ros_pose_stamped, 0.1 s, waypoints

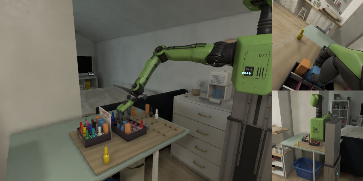R 424 -519 927, 5 0 -100, 100 -3 5, 20, tips 16 27 125, 24 62 126, 6 63 124, -11 43 56. Base. Camera 880 170 1310, -61 -76 -22, -78 62 0
pose: {position: {x: 0.4240, y: -0.5194, z: 0.9271}, orientation: {x: 0.717, y: 0.697, z: 0.018, w: 0.017}}
gripper: {position: 0.0204}
thumb: {thumb_x: 0.0155, thumb_y: 0.0274, thumb_z: 0.1247}
index: {index_x: 0.0244, index_y: 0.0623, index_z: 0.1256}
middle: {middle_x: 0.0059, middle_y: 0.0635, middle_z: 0.1244}
ring: {ring_x: -0.0107, ring_y: 0.0430, ring_z: 0.0560}
base: {forward: 0.0000, left: 0.0000, turn_left: 0.000}

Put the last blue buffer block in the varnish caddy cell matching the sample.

pose: {position: {x: 0.4231, y: -0.5195, z: 0.9264}, orientation: {x: 0.717, y: 0.697, z: 0.019, w: 0.012}}
gripper: {position: 0.0194}
thumb: {thumb_x: 0.0160, thumb_y: 0.0264, thumb_z: 0.1247}
index: {index_x: 0.0244, index_y: 0.0633, index_z: 0.1261}
ring: {ring_x: -0.0108, ring_y: 0.0431, ring_z: 0.0560}
base: {forward: -0.0004, left: 0.0000, turn_left: 0.001}
